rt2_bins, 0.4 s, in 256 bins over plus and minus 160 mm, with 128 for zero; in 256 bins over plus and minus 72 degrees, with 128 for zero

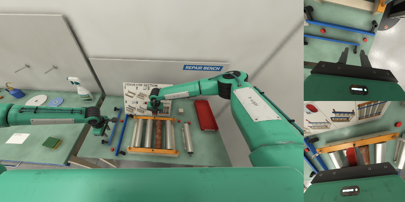R 567 -25 1014, 0 1 -100, -10 -99 -1, 15. L 413 294 1032, 1 -1 -100, -100 7 -1, 37. Base. Camera 134 1 1673, 65 -1 -76, -1 -100 0

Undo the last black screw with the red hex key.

0 129 125 128 127 128 213 255 128 128 128 128 128 128 168 128 128 128
